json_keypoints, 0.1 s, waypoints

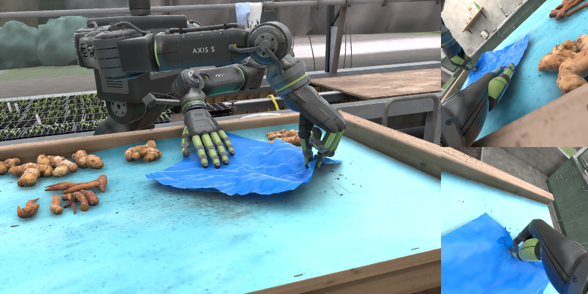R 662 -330 937, -15 -3 -99, 96 23 -15, 0, tips 14 41 125, 16 52 126, 6 45 63, -10 43 56, -22 41 51. L 390 -283 866, 16 -14 -98, -71 67 -22, 30, tips 55 -104 74, 26 -142 98, 4 -155 101, -18 -144 99, -39 -123 85. Camera 843 -971 1181, -48 82 -31, 87 49 -5
{"right": {"points": [679.8, -326.8, 1055.4, 652.1, -332.2, 938.3, 671.3, -327.5, 935.3], "thumb": [13.6, 41.1, 125.1], "index": [16.4, 52.5, 125.9], "middle": [6.3, 45.1, 62.6], "ring": [-10.4, 43.1, 55.9], "little": [-21.7, 41.5, 51.1]}, "left": {"points": [370.6, -265.4, 983.2, 372.4, -265.9, 860.7, 407.6, -299.5, 871.5], "thumb": [55.0, -103.7, 73.9], "index": [25.9, -142.5, 98.1], "middle": [3.8, -154.6, 101.0], "ring": [-17.6, -143.7, 98.9], "little": [-39.5, -122.8, 84.9]}}

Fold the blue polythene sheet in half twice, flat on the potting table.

{"right": {"points": [671.9, -328.2, 1075.7, 644.4, -333.6, 958.6, 663.6, -328.9, 955.6], "thumb": [17.5, 61.4, 117.4], "index": [20.3, 33.1, 118.1], "middle": [6.3, 45.2, 62.5], "ring": [-10.6, 43.4, 55.5], "little": [-20.9, 40.6, 52.0]}, "left": {"points": [370.7, -265.9, 982.8, 372.7, -266.4, 860.4, 406.7, -299.1, 870.6], "thumb": [55.4, -103.4, 74.6], "index": [28.0, -140.2, 100.6], "middle": [4.0, -153.7, 102.1], "ring": [-17.6, -142.6, 99.3], "little": [-39.5, -122.1, 85.8]}}
